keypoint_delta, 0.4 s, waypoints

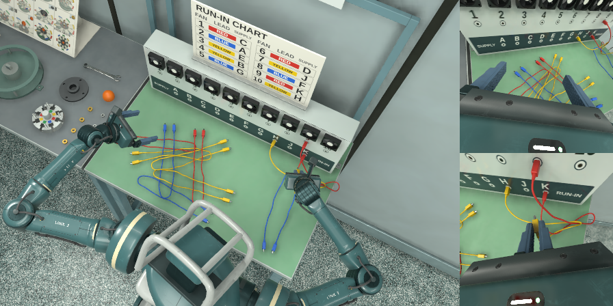R 302 1455 611, 5 77 63, 100 0 -8, 11. L -231 1383 748, 69 53 49, 58 0 -82, 110. Base. Camera 1593, 4 90 43, 100 -4 0

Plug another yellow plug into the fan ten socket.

R527492517575485507549485494 L500500500 B500500500
